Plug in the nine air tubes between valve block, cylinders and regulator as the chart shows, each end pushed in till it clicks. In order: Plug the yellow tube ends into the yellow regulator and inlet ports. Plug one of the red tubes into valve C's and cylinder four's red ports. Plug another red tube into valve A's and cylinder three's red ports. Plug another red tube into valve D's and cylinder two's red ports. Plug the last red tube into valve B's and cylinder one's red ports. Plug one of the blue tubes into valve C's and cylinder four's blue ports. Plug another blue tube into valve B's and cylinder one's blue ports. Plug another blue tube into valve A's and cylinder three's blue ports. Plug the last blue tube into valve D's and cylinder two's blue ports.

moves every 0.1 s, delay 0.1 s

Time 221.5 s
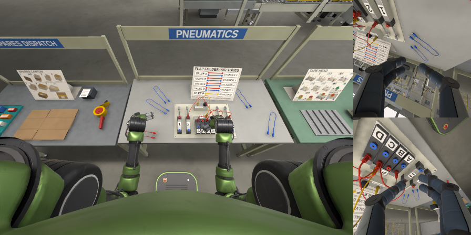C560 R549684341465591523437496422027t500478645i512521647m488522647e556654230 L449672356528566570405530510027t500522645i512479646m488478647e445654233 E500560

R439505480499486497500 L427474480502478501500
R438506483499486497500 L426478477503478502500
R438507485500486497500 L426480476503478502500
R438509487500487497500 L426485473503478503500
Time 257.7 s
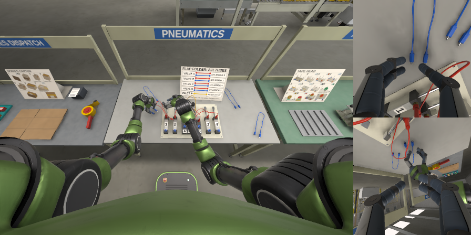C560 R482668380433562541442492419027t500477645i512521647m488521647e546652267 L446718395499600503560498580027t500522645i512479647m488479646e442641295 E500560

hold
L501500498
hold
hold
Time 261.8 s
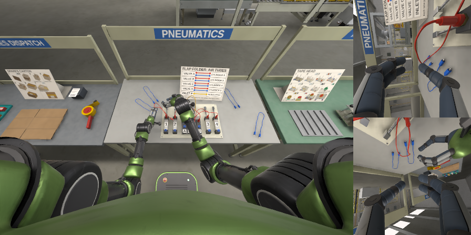C560 R482668381433562541442492419027t500477645i512521647m488521647e545652268 L458699381525516596482598488027t500522645i512478647m488479646e446655245 E500560

L505493492507525532500
L505493493507525532500
L506493493507524533500
L506494492507524533500
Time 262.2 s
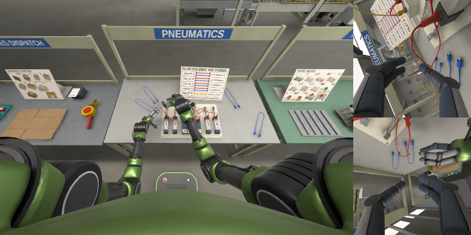C560 R482668381433562541442492419027t500477645i512521647m488521647e545652268 L460697379545522586445583508027t500522645i512478647m488479646e446655244 E500560

L506493492507524533500
L507494492506524533500
L507494492506524533500
L509494492506524533500
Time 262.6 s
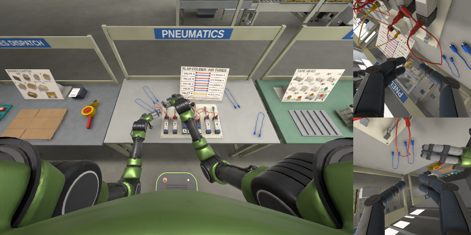C560 R482668381433562541442492419027t500477645i512521647m488521647e545652268 L463695376557537573423554533027t500522645i512478647m488479646e446655243 E500560

L509495491506524533500
L511497491505523533500
L513501490505522532500
L515507490504520529500
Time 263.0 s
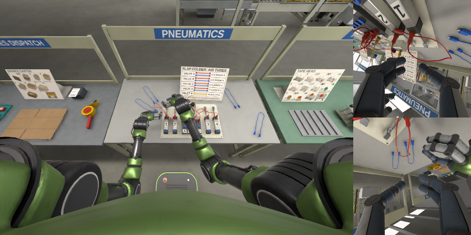C560 R482668381433562541442492419027t500477645i512521647m488521647e545652268 L466694373557557559421519558027t500522645i512478647m488479646e446655243 E500560

L514518493503514519500
L512526498501507509500
L508524500
L505515500
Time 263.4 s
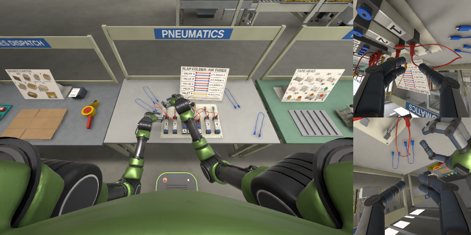C560 R482668381433562541442492419027t500477645i512521647m488521647e545652268 L470701371552567552429500570027t500522645i512478647m488479646e446655243 E500560

hold
L500501499500500500500
hold
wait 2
L505505504
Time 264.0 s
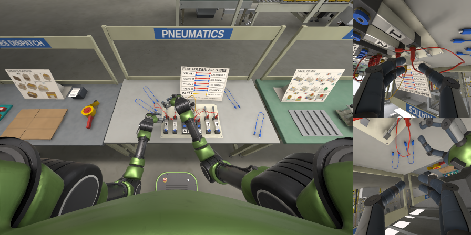C560 R482668381433562541442492419027t500477645i512521647m488521647e545652268 L471704371553567552429501571027t500522645i512478647m488479646e446655244 E500560

L509511508
L512516511
L513516511501500500500
L513517511
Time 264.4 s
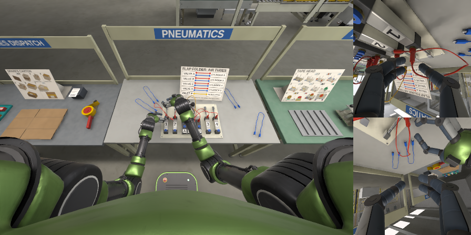C560 R482668381433562541442492419027t500477645i512521647m488521647e545652268 L473707374553567552429501571027t500522645i512478647m488479646e446655247 E500560

L512515511
L508510507
L505504503
hold
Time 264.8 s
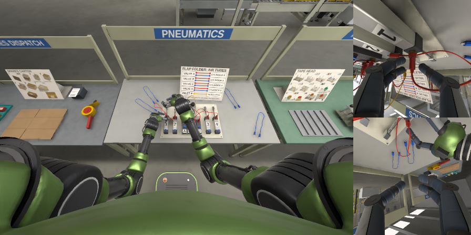C560 R482668381433562541442492419027t500477645i512521647m488521647e545652268 L477713378553567553429500571027t500522645i512478647m488479646e447655252 E500560

hold
hold
Lt500496500i500504500m500504500
Li500505500
Lt500496500i500505500m500504500
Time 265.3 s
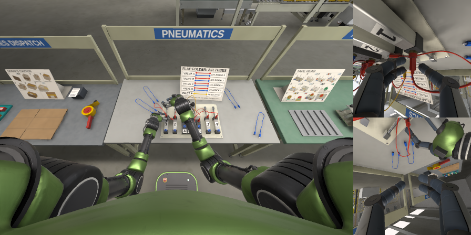C560 R482668381433562541442492419027t500477645i512521647m488521647e545652268 L477713378553567553429500571024t500521645i512480647m488480646e447655253 E500560

Lt500496500i500505500m500504500
Lt500496500i500505500m500504500
Lt500496500i500505500m500504500
Lt500496500i500505500m500504500
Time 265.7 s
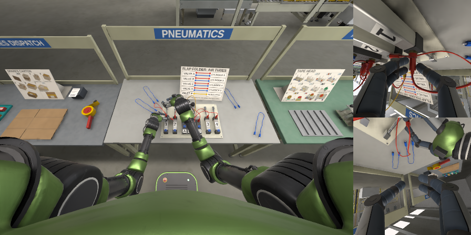C560 R482668381433562541442492419027t500477645i512521647m488521647e545652268 L477713378553567553429500571015t500517645i512485647m488484646e447655253 E500560

Lt500501500i500505500m500504500
Lt500501500i500506500m500504500
Li500501499m500505500
Li500500499m500505500
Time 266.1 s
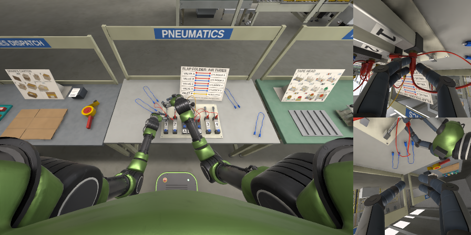C560 R482668381433562541442492419027t500477645i512521647m488521647e545652268 L477713378553567553429500571010t500516646i512489648m488489647e447655253 E500560

Lm500502500
Lt500488495i500511496m500508496
Lt500479489i500519492m500515492
Lt500480491i500517493m500514493
